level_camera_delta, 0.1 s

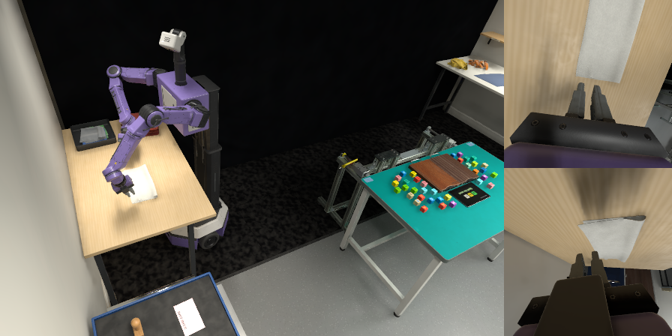R -650 1312 1576, 2 75 -66, 92 24 31, 16. L -542 1321 1272, 18 93 32, 84 -32 44, 16. Base. Camera 2219, 5 65 76, 100 -8 0

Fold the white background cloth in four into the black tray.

R506487494511513496500 L506485495497500505500
